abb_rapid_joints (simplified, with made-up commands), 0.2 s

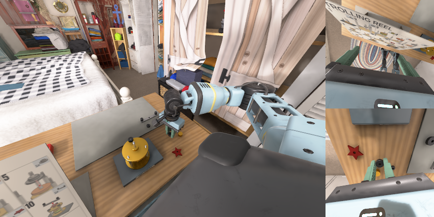R joints 99 68 -80 123 -100 88 -42, 414 -319 53, 2 0 -100, 99 12 1, 22. L joints 4 138 40 105 133 -86 40, 436 282 338, 0 0 -100, 0 -100 0, 110. Torso joints 407. Base. Head -42 39. Camera 177 -57 503, 58 -52 -63, -66 -75 0
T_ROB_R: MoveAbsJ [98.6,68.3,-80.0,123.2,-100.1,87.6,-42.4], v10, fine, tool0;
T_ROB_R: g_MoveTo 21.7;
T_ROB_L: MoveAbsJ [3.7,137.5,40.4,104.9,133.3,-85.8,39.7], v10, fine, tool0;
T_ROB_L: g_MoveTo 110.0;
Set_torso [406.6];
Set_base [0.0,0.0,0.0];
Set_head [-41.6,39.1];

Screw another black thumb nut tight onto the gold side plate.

T_ROB_R: MoveAbsJ [105.8,67.0,-79.2,124.3,-93.9,92.9,-56.8], v300, fine, tool0;
T_ROB_R: g_MoveTo 12.3;
